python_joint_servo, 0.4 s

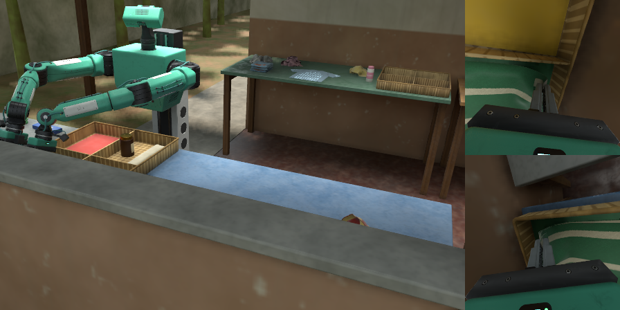R joints 92 20 -102 59 81 -62 -49, 842 -149 99, 41 2 -91, -91 -4 -41, 4. L joints 93 2 -106 48 83 -64 -37, 837 7 98, 41 2 -91, 91 5 41, 4. Torso joints 559. Base. Camera 1942 1386 903, -82 -39 -41, -44 90 2
right.servo_j([1.607, 0.343, -1.787, 1.035, 1.422, -1.079, -0.847])
right.gripper.move(0.004)
left.servo_j([1.618, 0.036, -1.855, 0.837, 1.454, -1.114, -0.639])
left.gripper.move(0.004)
torso.move(0.559)
base.move(0.000, 0.000, 0.000)

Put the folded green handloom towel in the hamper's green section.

right.servo_j([1.619, 0.359, -1.787, 1.071, 1.507, -1.172, -0.864])
left.servo_j([1.632, 0.065, -1.842, 0.904, 1.529, -1.201, -0.642])
